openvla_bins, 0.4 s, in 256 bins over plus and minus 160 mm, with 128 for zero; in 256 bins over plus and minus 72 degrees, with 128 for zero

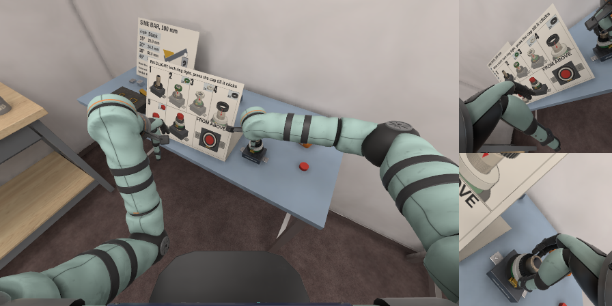R 101 -46 686, 1 61 79, 43 -72 55, 49, tips 13 8 105, 18 70 105, 3 70 106. L -194 -27 524, 0 61 79, 0 79 -61, 81, tips 13 10 103, 18 -89 104, 3 -90 105. Base. Head 0 50. Camera 1463, 0 -61 -79

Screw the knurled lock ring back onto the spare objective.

129 129 128 127 80 66 156 128 128 128 128 128 128 128 128 128 129 128 128 128 128 128 255 128 128 128 128 128 128 128 128 128 128 128 128 128 128
